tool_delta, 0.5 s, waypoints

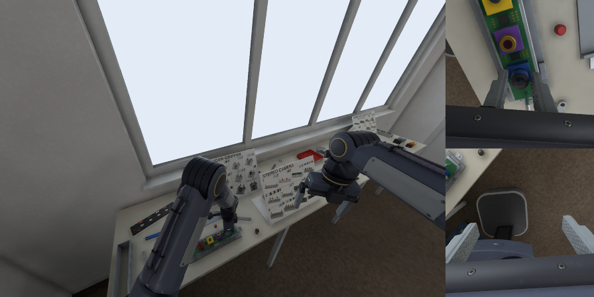R 292 403 280, 0 100 0, 97 0 -24, 110. L 22 767 407, -1 100 0, -8 0 100, 30. Base. Camera 831, 0 55 83, 100 0 0

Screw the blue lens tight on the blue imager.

R500500500 L500499500500500401500 B500500500
